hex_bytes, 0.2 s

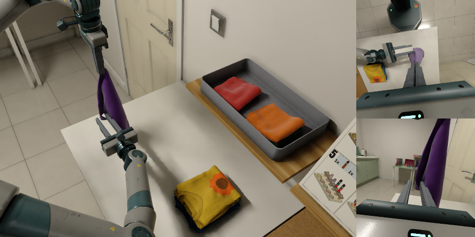R -294 901 846, -57 4 82, 82 1 57, 29. L -274 689 890, 0 100 0, -54 0 84, 3. Base. Camera 1115, 0 73 69, 100 0 0

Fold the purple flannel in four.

800800800800800800C51800800800800800800FFF800800800
